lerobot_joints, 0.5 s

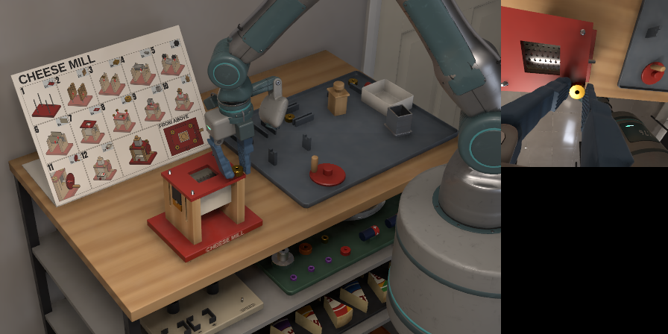R joints -42 28 113 -6 43 -127, 392 308 156, -1 -11 -99, -11 -99 11, 24. Torso joints 269. Base. Camera -759 1073 1165, 67 -45 -59, -56 -83 1
{"j1.pos": -42.5, "j2.pos": 28.4, "j3.pos": 113.2, "j4.pos": -5.9, "j5.pos": 43.0, "j6.pos": -126.6, "grip.pos": 27, "t1.pos": 269.0, "forward.pos": 0.0, "left.pos": 0.0, "turn_left.pos": 0.0}

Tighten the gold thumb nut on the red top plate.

{"j1.pos": -41.7, "j2.pos": 28.8, "j3.pos": 112.5, "j4.pos": -1.5, "j5.pos": 44.6, "j6.pos": -97.6, "grip.pos": 0, "t1.pos": 269.0, "forward.pos": 0.0, "left.pos": -0.2, "turn_left.pos": 0.0}
